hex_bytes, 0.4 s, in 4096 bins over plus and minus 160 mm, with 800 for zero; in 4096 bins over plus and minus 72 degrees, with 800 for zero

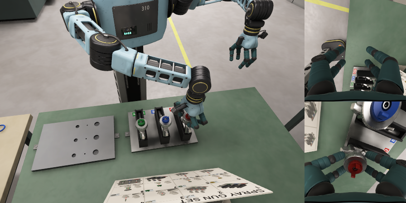R 149 594 403, 0 100 0, -51 0 86, 39, tips 19 -27 111, 19 28 112, -19 28 112, -19 -27 112. L 407 500 665, 2 100 -9, 31 -9 -95, 49, tips 19 33 131, 19 -33 131, -19 -33 131, -19 33 131. Base. Camera 715, 1 77 64, 100 -1 0

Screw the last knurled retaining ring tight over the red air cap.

8048057FC8067F72E6A668008008008008008008008008008008008008008008008008008008EC800800800800800800800800800800800800800800800
